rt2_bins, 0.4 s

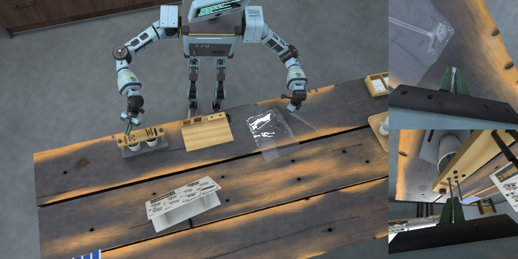R 649 -491 986, 63 -31 -72, 44 90 0, 5. L 399 549 808, 0 0 -100, -79 62 0, 9. Base. Camera 1390 -88 2741, -40 0 -92, -1 100 0

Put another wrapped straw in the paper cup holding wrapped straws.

0 128 128 124 128 128 128 209 128 128 128 128 128 128 241 128 128 128
